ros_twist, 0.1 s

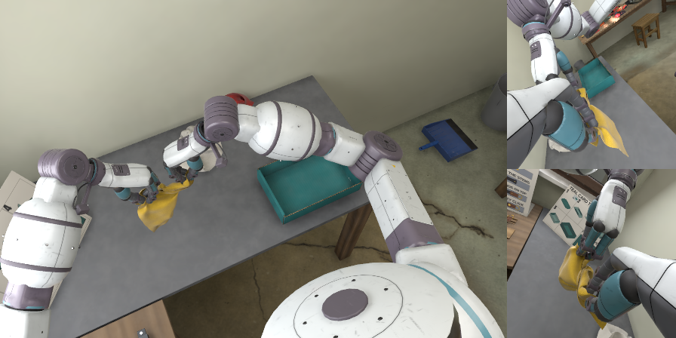R 720 35 1024, 0 0 -100, 49 87 0, 0, tips 22 52 151, 31 70 154, 5 68 153. L 719 169 1026, 0 0 -100, 9 100 0, 0, tips 21 -53 151, 29 -71 154, 6 -69 153. Base. Camera 112 144 2007, 46 -24 -85, -51 -86 -4

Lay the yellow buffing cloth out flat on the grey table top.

right_twist: {linear: {x: -0.004, y: 0.007, z: 0.000}, angular: {x: 0.00, y: 0.00, z: 0.00}}
right_gripper: {position: 0.000}
right_thumb: {thumb_x: 0.000, thumb_y: 0.000, thumb_z: 0.000}
right_index: {index_x: 0.000, index_y: 0.000, index_z: 0.000}
right_middle: {middle_x: 0.000, middle_y: 0.000, middle_z: 0.000}
left_twist: {linear: {x: 0.000, y: 0.000, z: 0.000}, angular: {x: 0.00, y: 0.00, z: 0.00}}
left_gripper: {position: 0.000}
left_thumb: {thumb_x: 0.000, thumb_y: 0.000, thumb_z: 0.000}
left_index: {index_x: 0.000, index_y: 0.000, index_z: 0.000}
left_middle: {middle_x: 0.000, middle_y: 0.000, middle_z: 0.000}
cmd_vel: {linear: {x: 0.000, y: 0.000}, angular: {z: 0.00}}
